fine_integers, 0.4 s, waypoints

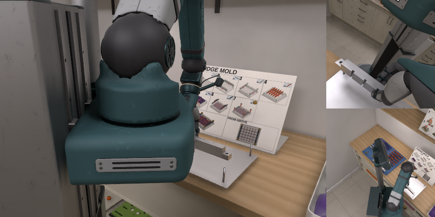R 208 301 960, 27 -5 -96, -67 -73 -15, 15, tips 15 33 124, 23 63 125, 6 63 124. Base. Camera 81 -424 1309, 4 94 -33, 100 -4 0
20803,30076,95963,-28442,11279,-4148,1470,1525,3316,12379,2313,6288,12491,586,6283,12425,0,0,0

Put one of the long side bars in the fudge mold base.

19843,28991,94917,-28593,11135,-4166,51,1724,5514,11579,2169,5045,12091,545,5195,11946,-1,0,1
